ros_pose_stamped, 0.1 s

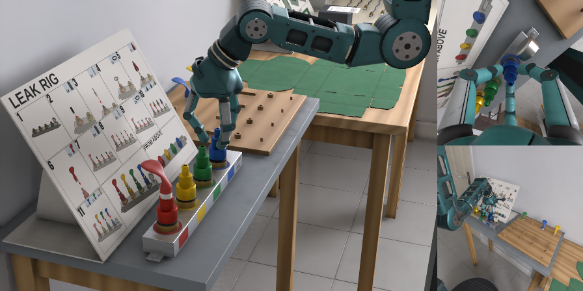R 404 35 77, 0 0 -100, -100 7 0, 30, tips 0 -24 152, 20 12 153, -20 12 153. Base. Camera 262 1167 605, 11 -90 -43, -99 -12 0
pose: {position: {x: 0.4036, y: 0.0349, z: 0.0774}, orientation: {x: -0.683, y: 0.730, z: 0.000, w: 0.001}}
gripper: {position: 0.0302}
thumb: {thumb_x: 0.0000, thumb_y: -0.0237, thumb_z: 0.1524}
index: {index_x: 0.0200, index_y: 0.0116, index_z: 0.1525}
middle: {middle_x: -0.0202, middle_y: 0.0117, middle_z: 0.1528}
base: {forward: 0.0000, left: 0.0000, turn_left: 0.000}

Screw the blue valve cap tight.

pose: {position: {x: 0.4035, y: 0.0350, z: 0.0767}, orientation: {x: -0.684, y: 0.730, z: -0.001, w: 0.001}}
gripper: {position: 0.0288}
thumb: {thumb_x: 0.0000, thumb_y: -0.0214, thumb_z: 0.1524}
index: {index_x: 0.0182, index_y: 0.0101, index_z: 0.1526}
middle: {middle_x: -0.0177, middle_y: 0.0102, middle_z: 0.1528}
base: {forward: -0.0001, left: 0.0000, turn_left: 0.000}
